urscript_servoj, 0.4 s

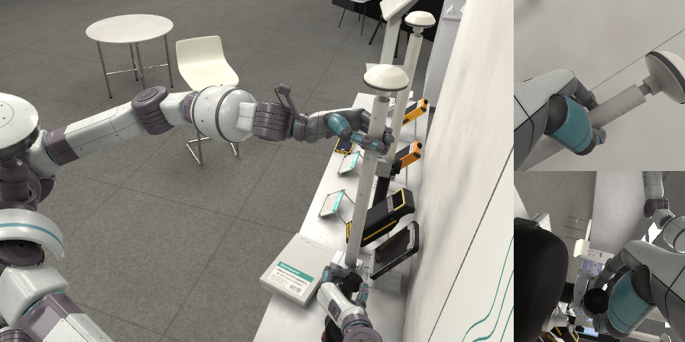R joints 67 59 -27 64 136 -83 -144, 788 -518 284, 80 49 -34, -48 87 12, 36, tips 11 28 152, 30 86 155, 5 82 154. L joints 124 -9 -82 55 43 -27 147, 826 -480 679, 17 -99 -1, -99 -17 1, 0, tips 20 -50 151, 30 -74 154, 5 -65 153. Torso joints 530. Camera 297 -1046 1160, 32 73 -60, 91 -41 0
servoj([1.1735, 1.0359, -0.4656, 1.1139, 2.3652, -1.4514, -2.5110]) # right
rq_move(178) # right
set_thumb([0.011, 0.028, 0.152]) # right
set_index([0.030, 0.086, 0.155]) # right
set_middle([0.005, 0.082, 0.154]) # right
servoj([2.1594, -0.1604, -1.4367, 0.9561, 0.7484, -0.4773, 2.5664]) # left
rq_move(255) # left
set_thumb([0.020, -0.050, 0.151]) # left
set_index([0.030, -0.074, 0.154]) # left
set_middle([0.005, -0.065, 0.153]) # left
set_torso([0.530])

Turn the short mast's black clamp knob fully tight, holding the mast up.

servoj([1.1717, 1.0321, -0.4675, 1.1133, 2.3679, -1.4503, -2.5029]) # right
rq_move(166) # right
set_thumb([0.012, 0.024, 0.152]) # right
set_index([0.030, 0.090, 0.155]) # right
set_middle([0.006, 0.086, 0.154]) # right
servoj([2.1647, -0.1471, -1.4359, 0.9675, 0.7519, -0.4795, 2.5627]) # left
rq_move(249) # left
set_thumb([0.020, -0.048, 0.150]) # left
set_index([0.030, -0.077, 0.154]) # left
set_middle([0.005, -0.069, 0.152]) # left
